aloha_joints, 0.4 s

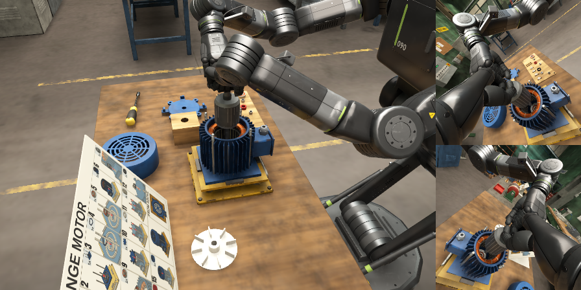R joints 71 14 -38 61 89 -88 -52, 570 -33 280, -2 24 -97, 2 97 24, 0, tips 35 65 102, 21 42 64, 5 40 63, -10 37 59, -22 38 54. L joints 72 12 -37 60 87 -88 -52, 571 18 279, -2 -21 -98, -2 98 -21, 0, tips 35 -65 102, 21 -42 64, 5 -40 65, -10 -38 59, -22 -37 54. Torso joints 305. Base. Camera 730 690 702, -14 -76 -64, -98 20 -1
[1.252, 0.206, -0.654, 1.048, 1.512, -1.543, -0.902, 0.00, 0.035, -0.065, 0.102, 0.021, -0.042, 0.064, 0.005, -0.040, 0.065, -0.010, -0.038, 0.059, -0.022, -0.037, 0.054, 1.242, 0.248, -0.656, 1.068, 1.559, -1.534, -0.910, 0.00, 0.035, 0.065, 0.102, 0.021, 0.042, 0.064, 0.005, 0.040, 0.063, -0.010, 0.037, 0.059, -0.022, 0.038, 0.054, 0.305, 0.000, 0.000, 0.000]

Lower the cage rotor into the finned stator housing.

[1.272, 0.177, -0.681, 1.040, 1.497, -1.542, -0.886, 0.00, 0.034, -0.066, 0.102, 0.022, -0.043, 0.065, 0.005, -0.045, 0.072, -0.010, -0.038, 0.058, -0.022, -0.037, 0.055, 1.255, 0.226, -0.676, 1.076, 1.551, -1.532, -0.903, 0.00, 0.034, 0.065, 0.102, 0.022, 0.044, 0.066, 0.004, 0.045, 0.071, -0.010, 0.037, 0.059, -0.021, 0.038, 0.054, 0.306, 0.000, 0.000, 0.000]
